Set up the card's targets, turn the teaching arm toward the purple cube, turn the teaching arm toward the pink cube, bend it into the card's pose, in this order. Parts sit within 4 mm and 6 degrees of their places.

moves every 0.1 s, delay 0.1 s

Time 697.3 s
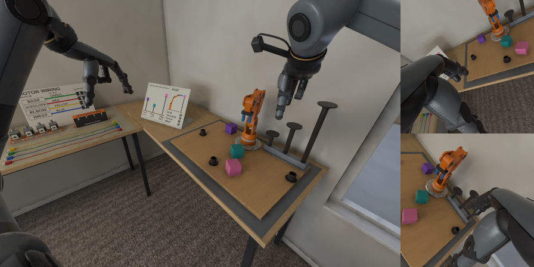C531 R553544353500600499549501587096t517487622i529606624m506607625r487540567e592522258 L436532360501600502452502412096t517513622i529394623m506393625r487460567e394559299 E529531

B500500582
B500500583
L499499499 B500500583
B500500583
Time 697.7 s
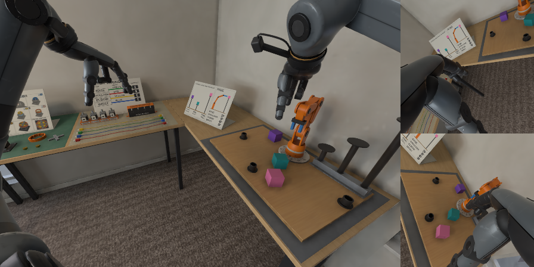C531 R553544353500600499549501587096t517487622i529606624m506607625r487540567e592522258 L436532360501600502452502412096t517513622i529394623m506393625r487460567e394559299 E529531

B500500582
B500500580
B500500577
L501500500 B500500574
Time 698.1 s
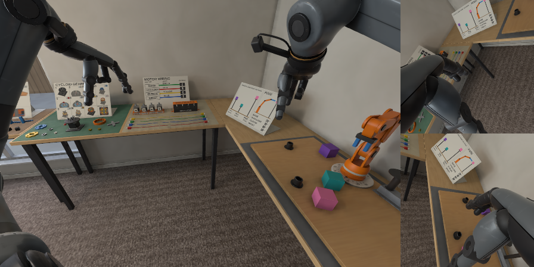C531 R553544353500600499549501587096t517487622i529606624m506607625r487540567e592522258 L436532360501600502452502412096t517513622i529394623m506393625r487460567e394559299 E529531

B500500570
B500500565
B500500559
B500500554
